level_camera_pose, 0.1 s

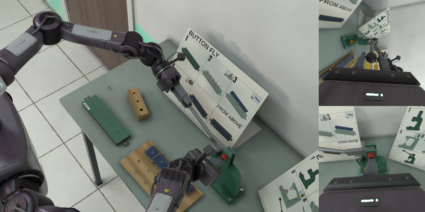R 193 1185 653, 65 57 50, 61 0 -79, 0. L 96 1130 852, 58 35 -73, 9 -93 -37, 38. Base. Camera 1388, 0 80 59, 100 0 0
R548796413565557550561500421000 L524782463558535427509407463038 B500500500

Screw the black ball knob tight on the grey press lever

L524782463558535427542410491038
